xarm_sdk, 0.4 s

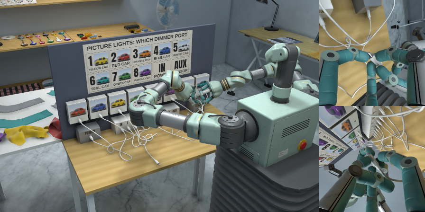R 534 -1 184, 44 80 -42, -87 26 -42, 31, tips 0 29 102, 18 10 146, -18 11 147. L 542 12 172, 20 -67 -71, 20 -68 70, 12, tips 0 16 132, 12 -7 132, -11 -7 132. Base. Camera -650 927 924, 76 -46 -47, -51 -86 0
right.set_servo_cartesian([534.3, -1.0, 184.4, -134.8, 53.8, -67.6])
right.set_gripper_position(186)
right.move_thumb(0.0, 28.7, 102.3)
right.move_index(18.2, 10.2, 146.2)
right.move_middle(-18.2, 10.7, 146.7)
left.set_servo_cartesian([542.1, 12.5, 171.6, 135.4, 0.0, 16.4])
left.set_gripper_position(74)
left.move_thumb(0.0, 15.7, 132.1)
left.move_index(11.7, -7.4, 132.4)
left.move_middle(-10.9, -7.2, 131.6)
base.move(0.0, 0.0, 0.0)

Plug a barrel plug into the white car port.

right.set_servo_cartesian([534.3, -0.9, 184.4, -134.8, 53.8, -67.6])
right.set_gripper_position(128)
right.move_thumb(0.0, 28.6, 102.3)
right.move_index(10.6, 6.2, 147.2)
right.move_middle(-10.8, 6.2, 147.8)
left.set_servo_cartesian([542.3, 12.5, 171.7, 135.4, 0.0, 16.4])
left.set_gripper_position(50)
left.move_thumb(0.0, 13.7, 130.4)
left.move_index(10.6, -5.3, 131.2)
left.move_middle(-10.1, -6.1, 131.4)
